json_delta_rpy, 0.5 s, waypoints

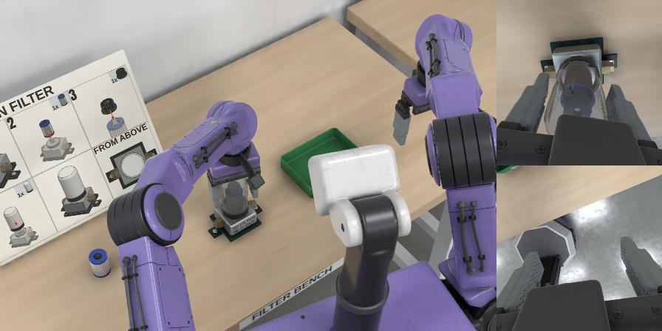R 427 -367 256, 0 0 -100, 0 -100 0, 94. L 552 -29 89, 0 0 -100, -8 -100 0, 70. Base. Camera -369 321 1300, 61 -25 -75, -40 -92 -2

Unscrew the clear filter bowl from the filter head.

{"right": {"position": {"x": -0.1, "y": 0.0, "z": 0.0}}, "left": {"position": {"x": 0.1, "y": -0.1, "z": -0.2}, "rotation": {"roll": 0.0, "pitch": 0.1, "yaw": -71.2}}}
